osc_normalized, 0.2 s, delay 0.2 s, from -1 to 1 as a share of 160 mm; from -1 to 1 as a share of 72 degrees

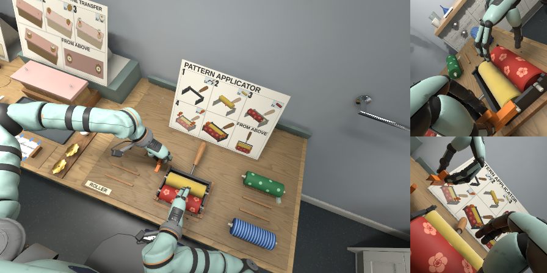R 346 -18 93, 48 2 -87, 87 5 48, 63, tips 13 2 105, 18 77 106, 4 77 105. L 431 106 127, 1 0 -100, -11 99 0, 7, tips 13 -27 104, 18 -46 106, 4 -47 106. Base. Camera 225 -77 793, 48 11 -87, 39 -91 11

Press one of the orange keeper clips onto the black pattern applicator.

[0.110, -0.141, 0.067, 0.001, 0.080, 0.002, -0.54, 0.000, 0.000, 0.000, 0.000, 0.000, 0.000, 0.000, 0.000, 0.000, -0.099, -0.056, -0.044, 0.001, -0.001, -0.012, 1.00, 0.000, 0.000, 0.000, 0.000, 0.000, 0.000, 0.000, 0.000, 0.000, 0.000, 0.000, 0.000]
